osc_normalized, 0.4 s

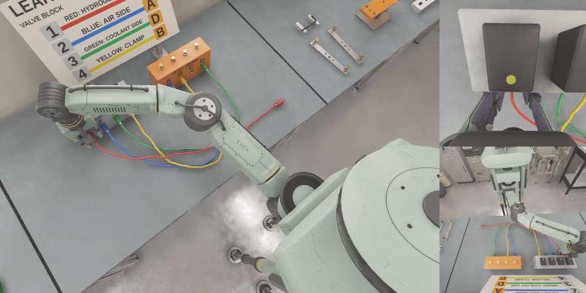R 788 344 59, 0 0 -100, -1 -100 0, 33. Base. Camera 313 264 902, 22 -26 -94, -63 -78 7

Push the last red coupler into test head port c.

[-0.013, -0.002, 0.022, 0.000, 0.000, 0.000, 0.45, 0.000, 0.000, 0.000]
